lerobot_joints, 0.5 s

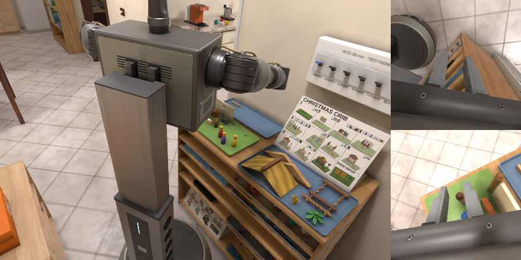R joints 69 16 -94 92 -34 -34 95, 585 52 194, 47 52 -72, 74 -67 0, 24. L joints 78 56 -106 110 -67 -15 50, 421 381 133, 0 0 -100, 100 -4 0, 25. Torso joints 934. Base. Camera -609 -432 862, 73 33 -59, 43 -90 4
{"right_j1.pos": 69.5, "right_j2.pos": 15.8, "right_j3.pos": -93.8, "right_j4.pos": 92.4, "right_j5.pos": -33.6, "right_j6.pos": -33.6, "right_j7.pos": 95.1, "right_grip.pos": 22, "left_j1.pos": 77.8, "left_j2.pos": 56.2, "left_j3.pos": -105.9, "left_j4.pos": 110.1, "left_j5.pos": -67.2, "left_j6.pos": -15.3, "left_j7.pos": 49.5, "left_grip.pos": 22, "t1.pos": 933.7, "forward.pos": 0.0, "left.pos": 0.0, "turn_left.pos": 0.0}

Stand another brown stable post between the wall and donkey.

{"right_j1.pos": 77.3, "right_j2.pos": 26.5, "right_j3.pos": -93.6, "right_j4.pos": 100.6, "right_j5.pos": -57.9, "right_j6.pos": -25.1, "right_j7.pos": 104.1, "right_grip.pos": 26, "left_j1.pos": 77.8, "left_j2.pos": 56.3, "left_j3.pos": -105.9, "left_j4.pos": 110.1, "left_j5.pos": -67.1, "left_j6.pos": -15.3, "left_j7.pos": 49.4, "left_grip.pos": 22, "t1.pos": 933.5, "forward.pos": 0.0, "left.pos": 0.0, "turn_left.pos": 0.0}
